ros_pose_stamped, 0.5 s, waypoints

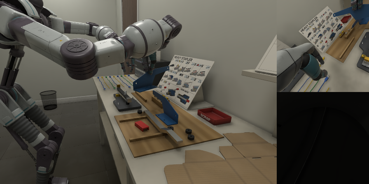R 727 -221 214, 0 0 -100, -50 87 0, 0, tips 22 48 153, 30 66 155, 7 66 155. L 640 149 157, 0 0 -100, -97 26 0, 13, tips 22 -35 153, 23 -82 155, 8 -54 93. Camera 534 -1143 385, 14 95 -30, 99 -14 0
right_pose: {position: {x: 0.7270, y: -0.2207, z: 0.2137}, orientation: {x: -0.258, y: 0.966, z: 0.002, w: 0.001}}
right_gripper: {position: 0.0000}
right_thumb: {thumb_x: 0.0224, thumb_y: 0.0479, thumb_z: 0.1531}
right_index: {index_x: 0.0302, index_y: 0.0657, index_z: 0.1547}
right_middle: {middle_x: 0.0067, middle_y: 0.0659, middle_z: 0.1547}
left_pose: {position: {x: 0.6403, y: 0.1494, z: 0.1570}, orientation: {x: 0.608, y: -0.794, z: -0.002, w: 0.000}}
left_gripper: {position: 0.0128}
left_thumb: {thumb_x: 0.0216, thumb_y: -0.0346, thumb_z: 0.1532}
left_index: {index_x: 0.0235, index_y: -0.0818, index_z: 0.1552}
left_middle: {middle_x: 0.0085, middle_y: -0.0539, middle_z: 0.0930}

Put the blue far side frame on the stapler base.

right_pose: {position: {x: 0.6871, y: -0.1799, z: 0.2127}, orientation: {x: -0.530, y: 0.848, z: 0.002, w: 0.000}}
right_thumb: {thumb_x: 0.0220, thumb_y: 0.0669, thumb_z: 0.1461}
right_index: {index_x: 0.0293, index_y: 0.0523, index_z: 0.1490}
right_middle: {middle_x: 0.0067, middle_y: 0.0599, middle_z: 0.1518}
left_pose: {position: {x: 0.6402, y: 0.1497, z: 0.1566}, orientation: {x: 0.608, y: -0.794, z: -0.001, w: 0.000}}
left_gripper: {position: 0.0132}
left_thumb: {thumb_x: 0.0217, thumb_y: -0.0346, thumb_z: 0.1532}
left_index: {index_x: 0.0233, index_y: -0.0819, index_z: 0.1552}
left_middle: {middle_x: 0.0084, middle_y: -0.0539, middle_z: 0.0932}
